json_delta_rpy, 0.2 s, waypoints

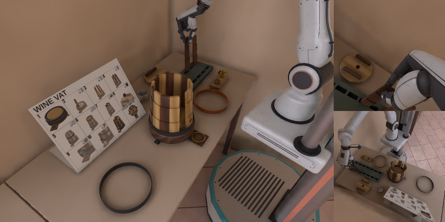R 693 -17 989, -6 -2 -100, 98 21 -6, 0, tips 21 50 176, 23 77 178, 9 62 91, -14 58 81, -31 59 73. Camera -69 865 1533, 53 -51 -68, -69 -72 0

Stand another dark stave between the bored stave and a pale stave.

{"arm": {"position": {"x": -25.6, "y": -4.3, "z": 17.1}, "rotation": {"roll": 0.3, "pitch": -0.3, "yaw": 0.5}, "thumb": {"thumb_x": 2.1, "thumb_y": 13.6, "thumb_z": -4.6}, "index": {"index_x": 2.1, "index_y": -13.7, "index_z": -5.1}, "middle": {"middle_x": 0.0, "middle_y": 2.0, "middle_z": -2.0}, "ring": {"ring_x": 0.0, "ring_y": 2.0, "ring_z": -1.0}, "little": {"little_x": 0.5, "little_y": 0.2, "little_z": -1.2}}}
